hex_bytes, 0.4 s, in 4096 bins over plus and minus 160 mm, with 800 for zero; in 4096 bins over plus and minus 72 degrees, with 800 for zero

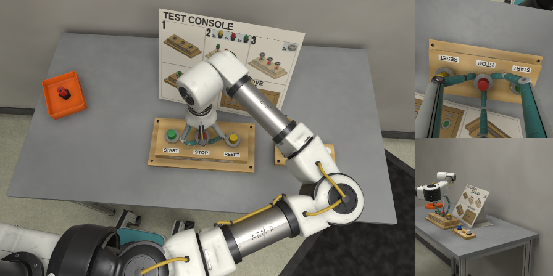R -20 801 326, 0 100 0, -90 0 43, 42, tips 0 -28 199, 23 13 199, -25 14 199. Base. Camera 871, 0 93 38, 100 0 0

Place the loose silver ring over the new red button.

7FC7FF80280080080BD87800800800800800800800800800800800800
